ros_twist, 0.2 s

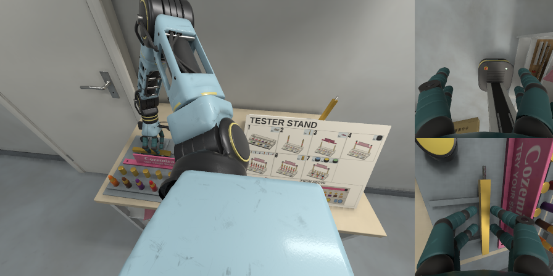R 336 -487 41, 0 27 -96, 1 96 27, 21, tips 18 -19 131, 19 18 131, -19 19 131, -19 -18 131. L 383 149 62, 0 0 -100, 0 -100 0, 112, tips 19 66 131, 19 -66 131, -19 -66 131, -19 66 131. Base. Head -83 48. Camera 63 -80 601, 8 -66 -75, -99 -12 0

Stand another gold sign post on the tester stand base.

right_twist: {linear: {x: -0.001, y: 0.006, z: -0.026}, angular: {x: 0.00, y: 0.00, z: 0.00}}
right_gripper: {position: 0.021}
right_thumb: {thumb_x: 0.000, thumb_y: 0.000, thumb_z: 0.000}
right_index: {index_x: 0.000, index_y: 0.000, index_z: 0.000}
right_middle: {middle_x: 0.000, middle_y: 0.000, middle_z: 0.000}
right_ring: {ring_x: 0.000, ring_y: 0.000, ring_z: 0.000}
left_twist: {linear: {x: 0.000, y: 0.000, z: 0.000}, angular: {x: 0.00, y: 0.00, z: 0.00}}
left_gripper: {position: 0.112}
left_thumb: {thumb_x: 0.000, thumb_y: 0.000, thumb_z: 0.000}
left_index: {index_x: 0.000, index_y: 0.000, index_z: 0.000}
left_middle: {middle_x: 0.000, middle_y: 0.000, middle_z: 0.000}
left_ring: {ring_x: 0.000, ring_y: 0.000, ring_z: 0.000}
cmd_vel: {linear: {x: 0.000, y: 0.000}, angular: {z: 0.00}}
head: {pan: 0.00, tilt: 0.00}
